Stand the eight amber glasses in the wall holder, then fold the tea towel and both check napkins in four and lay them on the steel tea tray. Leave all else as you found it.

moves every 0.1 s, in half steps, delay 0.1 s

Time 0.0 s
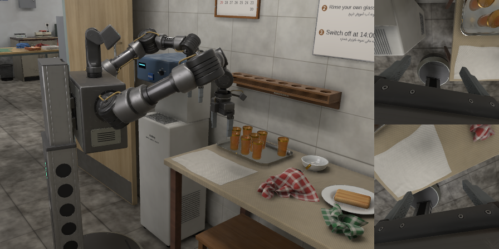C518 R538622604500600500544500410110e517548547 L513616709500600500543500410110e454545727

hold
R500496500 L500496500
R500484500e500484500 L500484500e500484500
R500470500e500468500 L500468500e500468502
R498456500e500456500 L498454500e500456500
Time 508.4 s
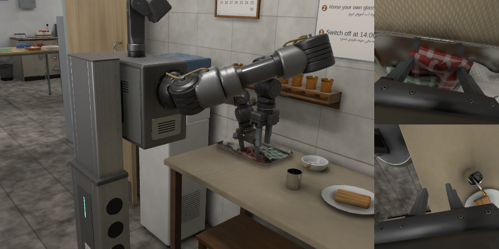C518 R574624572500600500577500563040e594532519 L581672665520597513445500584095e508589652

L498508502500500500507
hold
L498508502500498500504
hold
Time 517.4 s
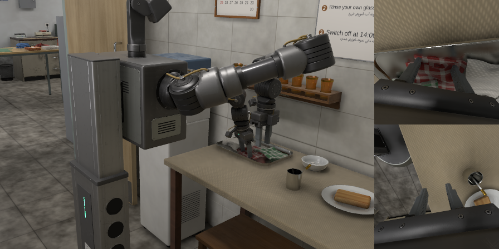C518 R574624572500600500577500563040e594533519 L577672665522597510467497594071e505583662

L503506496500500500505
L503506496
L504506497500500500505
L504506497
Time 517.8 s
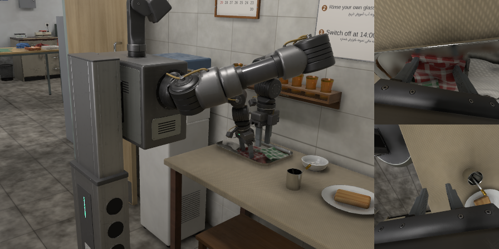C518 R574624572500600500577500563040e594533519 L578672664523597510467498594081e505583661

hold
hold
hold
hold
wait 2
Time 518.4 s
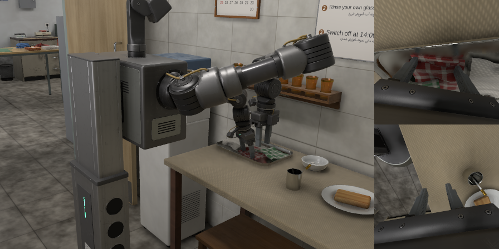C518 R574624572500600500577500563040e594533519 L578672664523597510467498594081e506583660

L498496500
L496488497
L496482497
L494478499
L492476499
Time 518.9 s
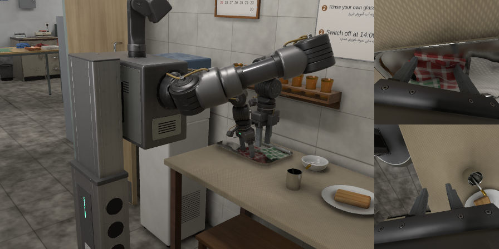C518 R574624572500600500577500563040e594533519 L578669664522597510467498594081e505581663

L492478497
L490478499
L488476500500500500503
L480472499500498502500
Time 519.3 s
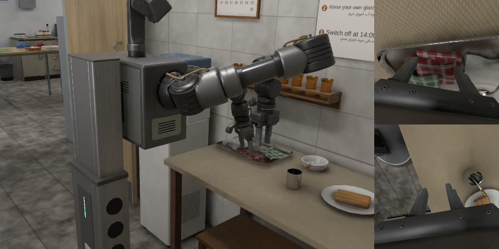C518 R574624572500600500577500563040e594532519 L576664664523597510467498594081e503578667

L467468502498496502505
L455456502498496502500
L445446505498494502506
L435440503496492503500e462446556
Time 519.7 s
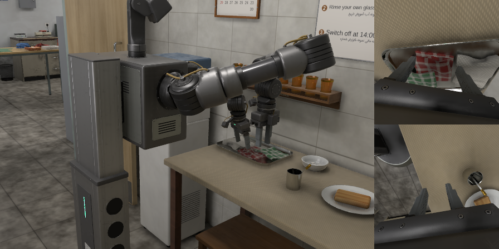C518 R574624572500600500577500563040e594533519 L570658664522597510465498594089e499574674

Re500500500 L427436506496492503504e459422553
L418436509497492504500e450412554
L412444510497494506500e447426549
L407454516495494505500e441432547
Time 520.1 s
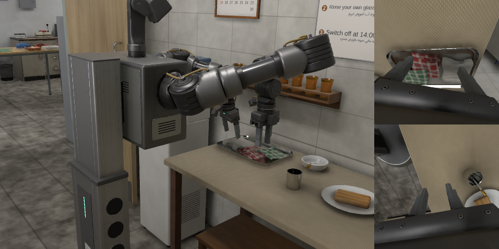C518 R574624572500600500577500563040e594532519 L556645665520597509460499592099e491560686

L405464520495494505504e435448548
L402466521e431456545
L402468521497496504500e430452539
L402468523497496506500e427450535
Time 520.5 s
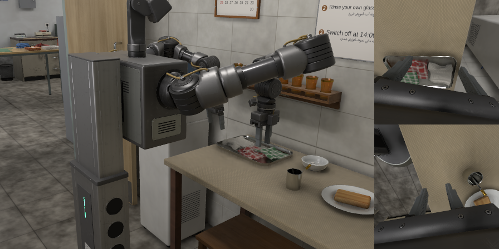C518 R574624572500600500577500563040e594533519 L534635670518598508457500590103e473546698

L402468521497496506504e425460532
L402470521e421466530
L402470523499496504500e418454523
L408472522497496504500e421462518
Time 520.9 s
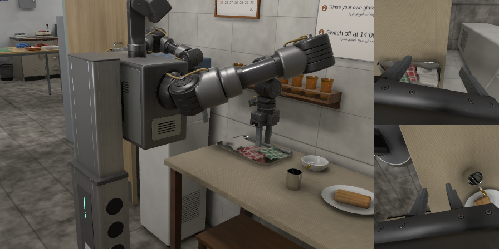C518 R574624572500600500577500563040e594533519 L514629675515599508454500589107e457537705

L417474517497496506500e423472518
L429478515
L442482512499498504500
L460488509
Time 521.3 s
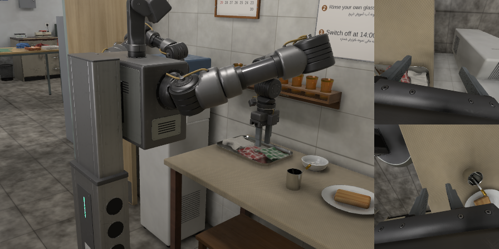C518 R574624572500600500577500563040e594533519 L497623678513599507452500588107e442533708

L473492506500498502500
L485494504
L494498501
hold
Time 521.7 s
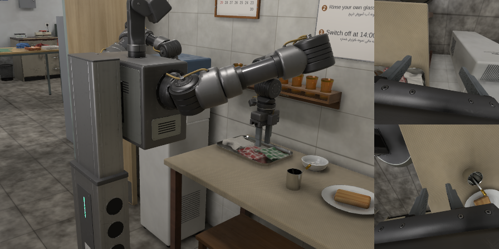C518 R574624572500600500577500563040e594533519 L492622680512599507451500587107e438532709

hold
hold
R499498496500500500508
R499494494500500500524
R499488490
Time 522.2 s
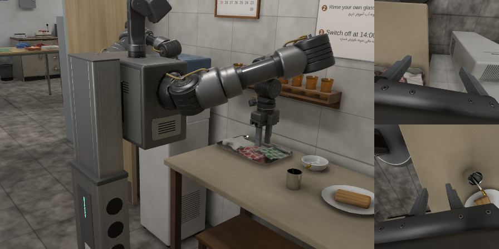C518 R574624572500600500577500563040e594533519 L492622680512599507451500587107e439532709

R498484486500500500540
R498480482500500500528
R499478480500500500530
R499480480
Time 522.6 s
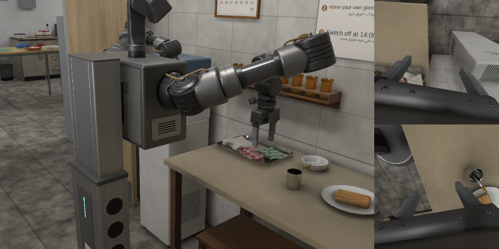C518 R574620569500600500577500563086e593531515 L492622680512599507451500587107e439533709

R498484484500498500510
R498488488
R499490492
hold
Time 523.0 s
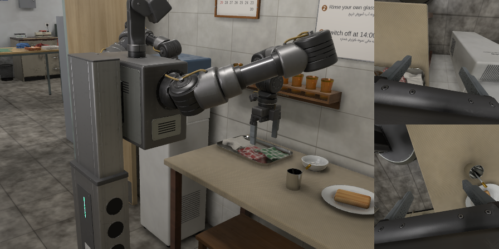C518 R573617566500600500577500564110e592529510 L492622680512599507451500587107e439533709

hold
hold
hold
hold
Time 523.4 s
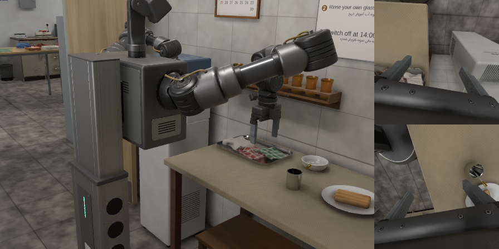C518 R573616565500600500577500564110e591529510 L492622680512599507451500587107e439533709

hold
hold
hold
hold
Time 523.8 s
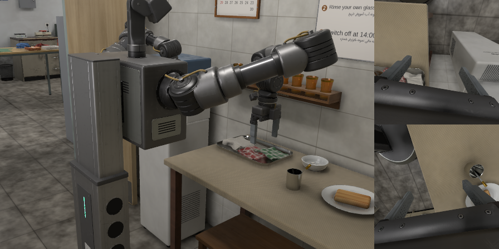C518 R573616565500600500577500564110e591529510 L492622680512599507451500587107e439533709

hold
hold
hold
hold
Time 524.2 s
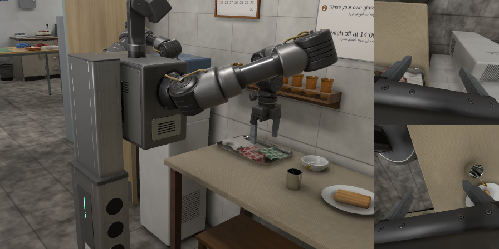C518 R573616565500600500577500564110e591529510 L492622680512599507451500587107e439533709

done
